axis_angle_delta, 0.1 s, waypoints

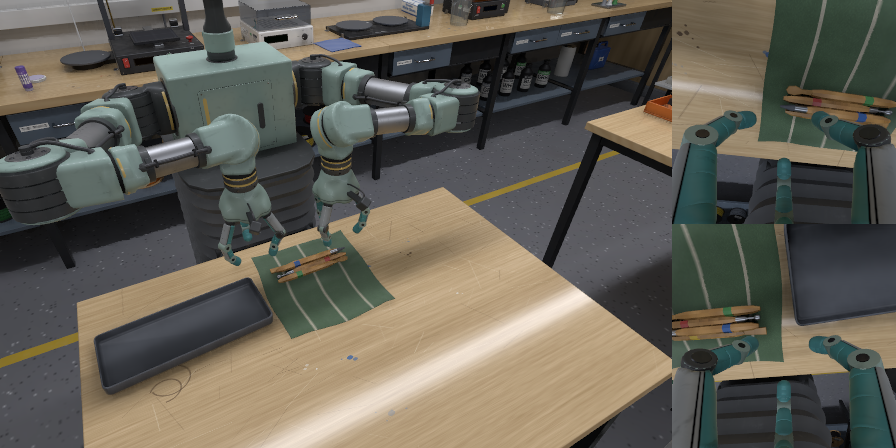R 362 -79 70, 0 0 -100, -59 -81 0, 66, tips 0 -41 147, 35 20 147, -35 20 147. L 370 107 56, 0 0 -100, 61 -79 0, 71, tips 0 44 147, 38 -22 147, -38 -22 147. Base. Camera 1013 -231 628, -70 37 -61, 47 88 0

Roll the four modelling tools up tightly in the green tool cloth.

right position: -0.1 1.1 -0.8; rotation: 0.01 0.01 1.00 4.0; gripper: 6.6; thumb: 0.0 0.0 0.0; index: 0.0 0.0 0.0; middle: 0.0 0.0 0.0
left position: -0.2 0.7 -0.2; rotation: 0.01 0.02 -1.00 4.7; gripper: 7.1; thumb: 0.0 0.0 0.0; index: 0.0 0.0 0.0; middle: 0.0 0.0 0.0
base: 0.0 0.0 0.0
